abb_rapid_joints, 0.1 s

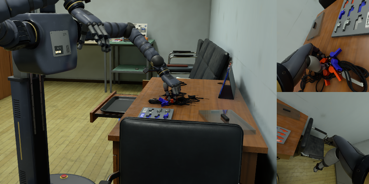R joints 115 63 -84 122 -97 89 -120, 471 -236 1116, 0 0 -100, 100 0 0, 96, tips 15 -12 123, 21 106 124, 4 106 125, -13 107 122, -28 104 102. L joints 91 75 -122 102 63 -20 17, 529 383 788, 12 7 -99, -89 44 -8, 13, tips 15 -27 125, 16 -67 126, 7 -43 74, -10 -40 66, -21 -39 59. Torso joints 640. Base. Camera 1122 -1148 1234, -45 86 -24, 89 46 1
T_ROB_R: MoveAbsJ [114.5,62.5,-83.5,122.5,-97.3,89.2,-120.3], vmax, fine, tool0;
T_ROB_R: g_MoveTo 96.0;
T_ROB_R: Set_thumb [15.0,-12.0,123.1];
T_ROB_R: Set_index [21.1,105.7,124.2];
T_ROB_R: Set_middle [4.0,106.2,125.3];
T_ROB_R: Set_ring [-12.5,106.7,121.6];
T_ROB_R: Set_little [-28.2,104.4,102.2];
T_ROB_L: MoveAbsJ [91.4,74.7,-122.0,101.6,63.1,-19.7,16.8], vmax, fine, tool0;
T_ROB_L: g_MoveTo 13.1;
T_ROB_L: Set_thumb [15.4,-26.9,124.8];
T_ROB_L: Set_index [15.6,-67.0,125.9];
T_ROB_L: Set_middle [6.6,-43.1,74.2];
T_ROB_L: Set_ring [-9.5,-40.3,65.9];
T_ROB_L: Set_little [-21.2,-38.7,59.5];
Set_torso [639.7];
Set_base [0.0,0.0,0.0];

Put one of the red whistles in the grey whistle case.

T_ROB_L: g_MoveTo 4.8;
T_ROB_L: Set_thumb [15.4,-32.9,124.8];
T_ROB_L: Set_index [15.6,-61.0,125.9];
T_ROB_L: Set_middle [6.6,-43.2,74.0];
T_ROB_L: Set_ring [-9.6,-40.8,65.5];
T_ROB_L: Set_little [-21.0,-38.6,59.5];
Set_base [0.2,0.0,0.0];
